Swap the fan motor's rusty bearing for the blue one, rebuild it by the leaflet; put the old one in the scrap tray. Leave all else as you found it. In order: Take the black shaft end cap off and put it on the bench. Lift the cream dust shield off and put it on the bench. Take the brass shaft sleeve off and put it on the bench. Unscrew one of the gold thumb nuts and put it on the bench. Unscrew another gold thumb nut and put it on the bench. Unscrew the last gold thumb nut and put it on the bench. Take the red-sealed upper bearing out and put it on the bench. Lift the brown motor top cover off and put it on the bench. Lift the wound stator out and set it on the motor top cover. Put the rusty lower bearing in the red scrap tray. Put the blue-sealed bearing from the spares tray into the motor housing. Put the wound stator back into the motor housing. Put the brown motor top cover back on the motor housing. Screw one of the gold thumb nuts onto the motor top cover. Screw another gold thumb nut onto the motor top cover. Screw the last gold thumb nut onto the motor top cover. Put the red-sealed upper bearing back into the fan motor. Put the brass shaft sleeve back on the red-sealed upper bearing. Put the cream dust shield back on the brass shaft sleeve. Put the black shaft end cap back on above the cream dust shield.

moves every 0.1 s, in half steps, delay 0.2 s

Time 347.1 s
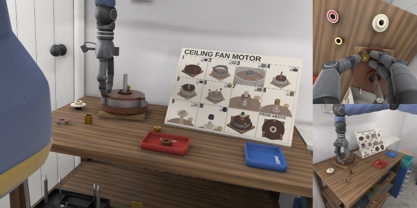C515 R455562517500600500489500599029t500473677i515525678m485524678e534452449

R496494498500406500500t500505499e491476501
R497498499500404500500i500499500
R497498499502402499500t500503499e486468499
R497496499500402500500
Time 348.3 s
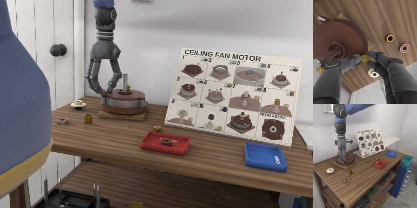C515 R455562518500600500433500426017t500477677i515515678m485516678e525428447

Rt500506498i500497499m500498499
Rt500511496i500494497m500494497
Rt500514495i500490496m500490496
R496498498500506500500
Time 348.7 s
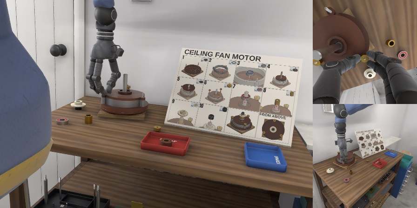C515 R455562518500600500436500423014t500478677i515513679m485516678e524428447

R496496498500538500500
R496498498502576499500
R499498498502596499500i500493497e519540505
R498498501501600502500m500490496
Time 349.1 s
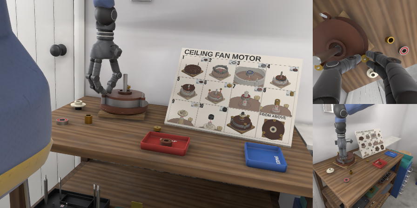C515 R455562518500600500422500437012t500479676i515511677m485515678e525429447

R497500502500602500500t500511496m500487496e515542505
R497502502500602500500
R497502502500602500500t500509497i500499500m500489497e512540504
R498504501500600500500t500504499i500504502m500492498
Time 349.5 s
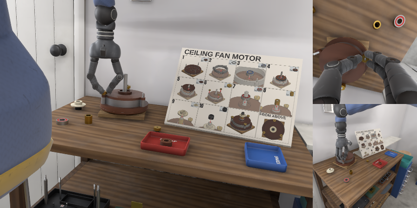C515 R455561517500600501401500517006t500482675i515507676m485515678e530439448

R499504503500600500500t500501500i500504502m500498499
R499506503500600500500e509540504
R499506503500598500500
R502504503500588500500i500509503m500494498
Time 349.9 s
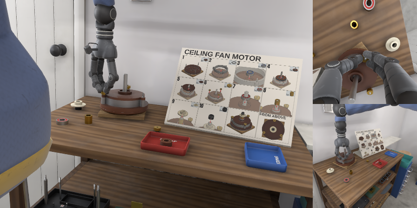C515 R454561517500600500432500574004t500483675i515503674m485516678e532445448

R504504502500564500500i500510504m500493498e507524500
R503504501502544499500
R503504501502534499500
R503504501500534500500i500511505
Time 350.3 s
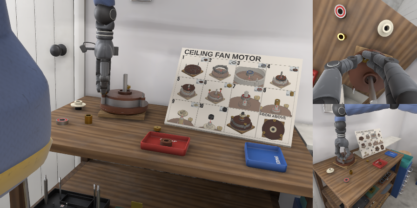C515 R454562517500600500482500598004t500482675i515502673m485516678e534450449

R503504501500534500500
R499498498500486500500
R499498498
hold
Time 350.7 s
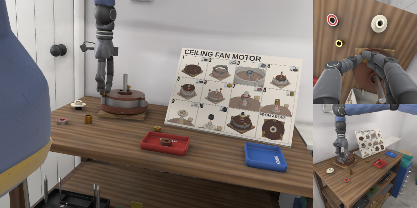C515 R454562517499600500501500600005t500482676i515502674m485517678e535453449

Rt500503499i500506503
hold
R497498499500500500500
Rm500494498
Ri500503501
Ri500499499m500496499
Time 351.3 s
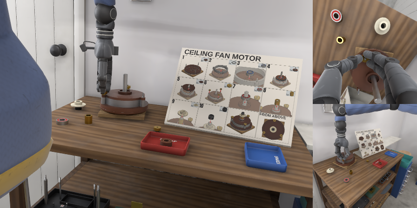C515 R454561517499600500490500600005t500483675i515506676m485515678e535452448

R497498499
hold
R498498497t500503499
hold
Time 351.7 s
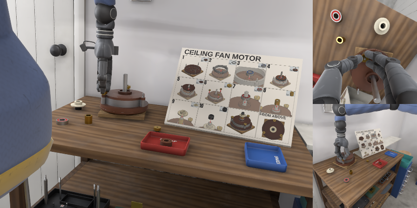C515 R454561517499600500491500600005t500483675i515508676m485513678e535452449

hold
Rt500501500m500497499
Ri500501500m500498499
Rt500496501i500507501m500503500
Rt500491501i500514501m500509500
Rt500488502i500517502m500512501
R497498499t500491501m500511501
Rm500506500
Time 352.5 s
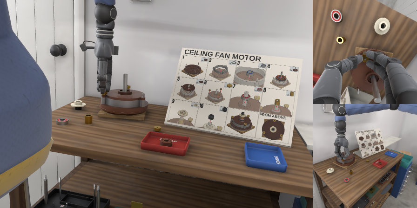C515 R454561517499600500491500600017t500479676i515517677m485518678e535452448

hold
Ri500501500
R497490499500496500500t500499500i500501500m500501500
R498474497501484497500e492462498
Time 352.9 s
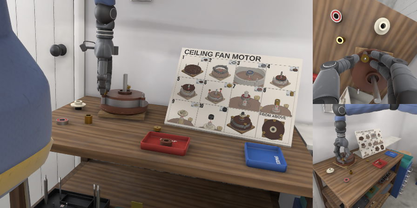C515 R454561517499600500491500600032t500472677i515526678m485526678e535452448

R503460493501462497500e489432493
R510448489502432499500e500428484
R520446483500410500500e513440478
R529452478500404500500e520446474
